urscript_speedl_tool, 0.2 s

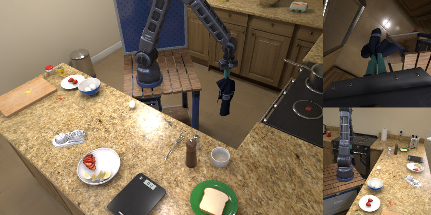R 349 990 1375, 1 100 1, -98 1 -21, 5. Camera 1965, -5 67 74, 100 8 0

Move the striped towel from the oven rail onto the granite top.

speedl(in_tool([0.131, 0.197, 0.013, 0.00, 0.00, 0.56]), a=5)
rq_move(240)
